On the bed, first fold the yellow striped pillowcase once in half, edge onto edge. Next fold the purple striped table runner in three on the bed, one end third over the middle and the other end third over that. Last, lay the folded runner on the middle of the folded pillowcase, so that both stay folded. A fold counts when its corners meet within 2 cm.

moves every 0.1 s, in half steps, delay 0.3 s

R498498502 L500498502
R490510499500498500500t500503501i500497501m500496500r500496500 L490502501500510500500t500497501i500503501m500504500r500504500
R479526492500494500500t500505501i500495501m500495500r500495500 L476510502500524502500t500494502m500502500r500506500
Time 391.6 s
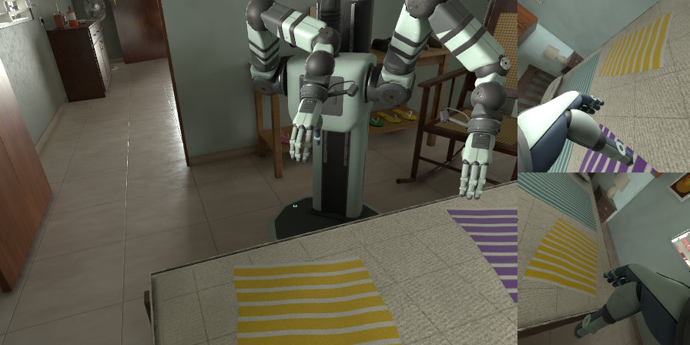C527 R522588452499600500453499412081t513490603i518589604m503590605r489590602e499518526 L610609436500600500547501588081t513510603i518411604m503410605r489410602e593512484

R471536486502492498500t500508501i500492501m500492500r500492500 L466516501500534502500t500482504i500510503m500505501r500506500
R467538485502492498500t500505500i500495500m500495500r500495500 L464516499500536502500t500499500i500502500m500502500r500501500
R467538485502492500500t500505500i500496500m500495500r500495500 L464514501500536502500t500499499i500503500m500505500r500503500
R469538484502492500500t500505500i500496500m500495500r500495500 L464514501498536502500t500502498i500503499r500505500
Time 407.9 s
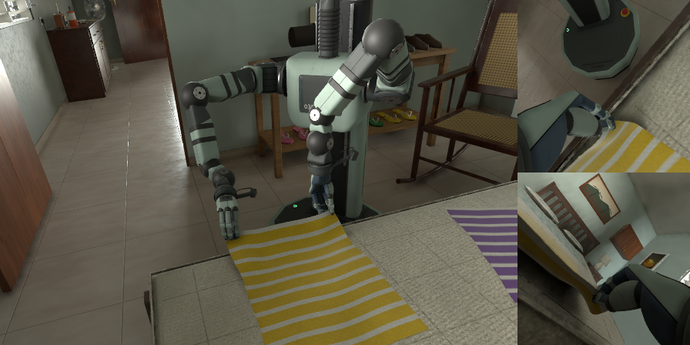C527 R472643444508574434510433426000t512535604i518539604m503539605r489541603e444573529 L538643464520574436522433429000t513464605i518457606m504460605r490462602e567532471

R502498500
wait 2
R489462485508504499500 L487462483508502501500
R475424468514508501500 L471424466514504503500
R471404460516508503500 L465408461516504505500e543468509
R469410462518508503500 L465412463517504507500
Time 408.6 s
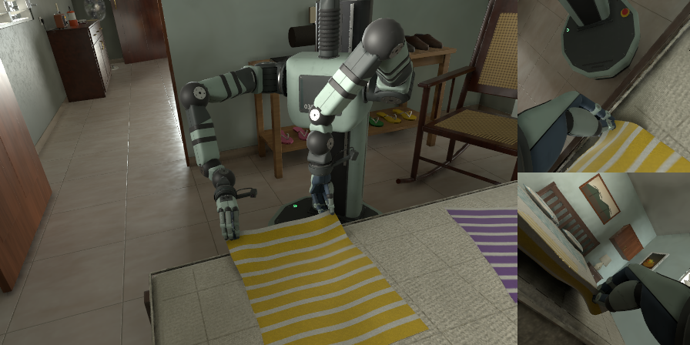C527 R472643443508575435509434425000t512535604i518539605m503539605r489541603e444573529 L538642464520575437522434428000t513464605i518457606m504460605r490462602e567532471

R463410463518510501500 L461414463513504507500
R457410465516512501500 L457412465511504507500
R453414470516512501500m502488492e517448511 L453414470509504507500
R451414470516512501500 L449414470509502507500
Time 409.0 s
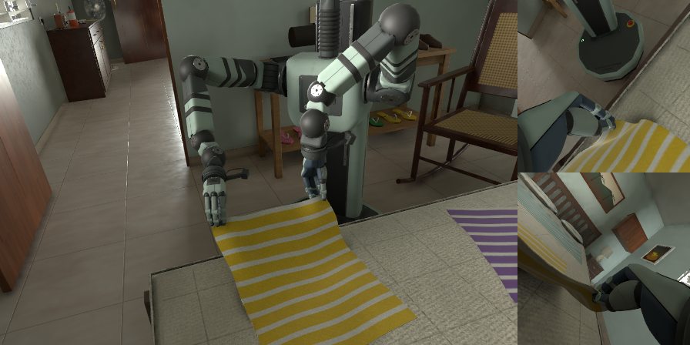C527 R464624435504582443505443418000t512535604i518540605m503539605r489541603e445554531 L530623456514582445522443421000t514464605i518457606m504460605r490462602e576525473

R449414470514512501500 L447416470507502508500
R452416472514512501500 L450418472505502510500
R452414476514512501500 L452416476505502510500
R452410480514510499500 L452414482507502509500
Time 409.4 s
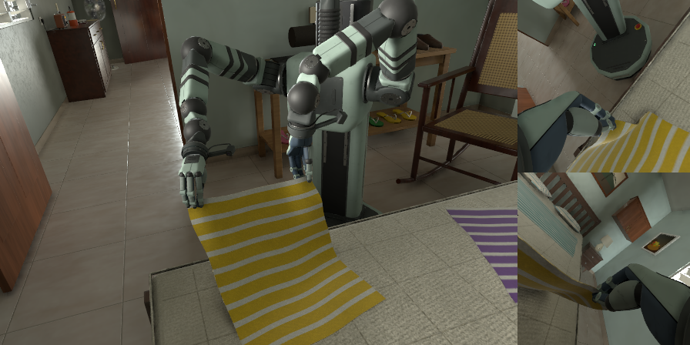C527 R454605428499588453497453412000t513536604i518540605m503539605r489541603e449541534 L519605449509587451523450416000t514465605i518457606m504460605r490463602e575521477

R455410490514510499500 L453414492507500511500
R458412501516508501500 L456414501507498511500
R459408511516508501500 L461410513509496511500
R461410519516508499500 L464410521509496511500
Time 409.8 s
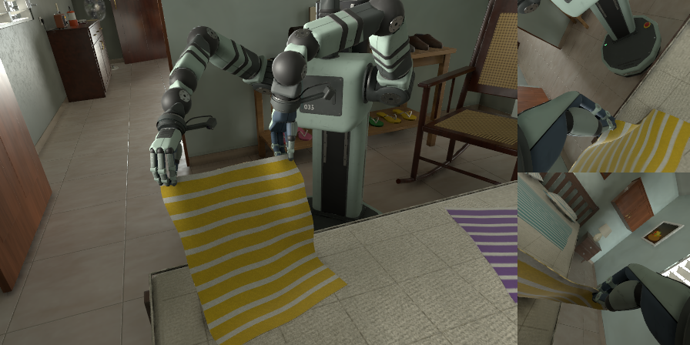C527 R443587423497593462489462408000t513536604i518541605m504539605r489541603e455534533 L508586444502589454525455414000t514465605i518458606m504461605r490463602e569520482

R464410529516506499500t506537475 L464410529509496511500
R467412537516504499500 L467414537507496511500e467504519
R470416547514504499500 L472416546507498509500
R476424552512502497500r502493497 L476426554507500508500
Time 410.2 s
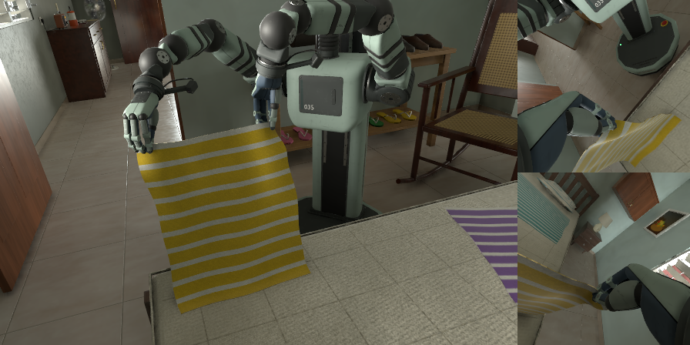C527 R434570425495596472484472405000t513536604i518541605m504539605r489541603e461530531 L500569446496591459530462412000t515465605i518458606m504461605r490463601e564520485

R486460545 L488462545
R494500531 L494502529
R499542510496500502500r501494497 L499540510498498498500
R504562494492500503500 L504562494492498497500
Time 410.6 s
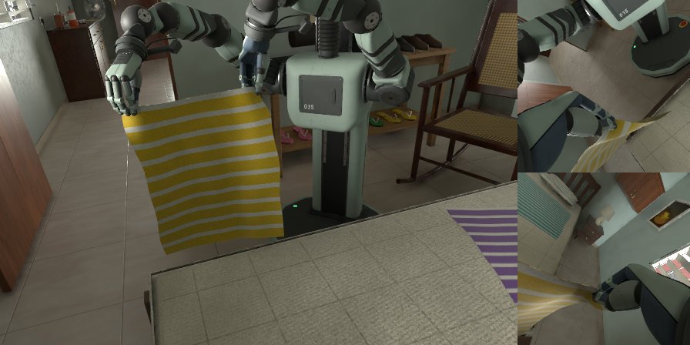C527 R427551436497598482481482403000t513537604i518541605m504539605r490540603e465527531 L492551457490593464534469411000t515465605i518458606m504461604r490464601e559519491

R512562477486500503500 L510564477488500495500
R517554463482500503500 L517554463485500493500
R522540450478500504500 L520540450483500491500
R525532438474500504500 L521530440479502490500
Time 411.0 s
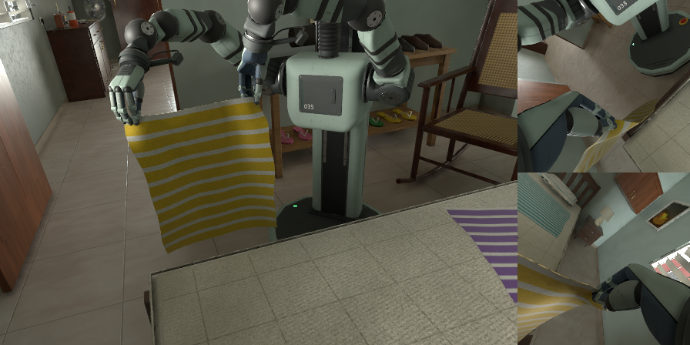C527 R427560437496598479482478404000t513536604i518541605m504539605r489539602e461524537 L492560458493591460534465413000t515465605i518457606m504461604r490464601e561518491

R527522432470500504500 L523522434479504488500
R527516430470500504500 L525516432479506486500
R528512428470500506500 L525514432479508484500
R528514426470500506500 L525514430479508484500
